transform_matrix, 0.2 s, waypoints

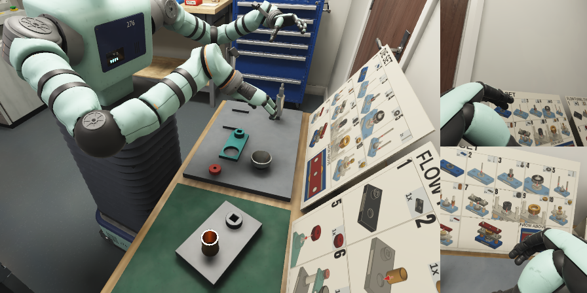R 555 33 124, 13 54 -83, 97 -25 -1, 49, tips 13 8 105, 17 70 105, 4 70 105. L 520 300 251, 25 -89 -39, -90 -7 -42, 81, tips 13 10 103, 18 -89 104, 3 -89 105. Camera 741 -554 492, -37 68 -63, 88 47 -1
right matrix: 0.209 0.969 0.131 0.555 0.803 -0.246 0.543 0.033 0.558 -0.008 -0.830 0.124; gripper: 0.049; thumb: 0.013 0.008 0.105; index: 0.017 0.070 0.105; middle: 0.004 0.070 0.105
left matrix: -0.347 -0.903 0.251 0.520 -0.458 -0.070 -0.886 0.300 0.818 -0.423 -0.389 0.251; gripper: 0.081; thumb: 0.013 0.010 0.103; index: 0.018 -0.089 0.104; middle: 0.003 -0.089 0.105

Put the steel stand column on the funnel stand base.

right matrix: 0.164 0.981 0.106 0.554 0.804 -0.195 0.562 0.082 0.572 -0.007 -0.821 0.122; index: 0.017 0.071 0.105
left matrix: -0.348 -0.903 0.251 0.520 -0.458 -0.070 -0.886 0.300 0.818 -0.423 -0.389 0.251
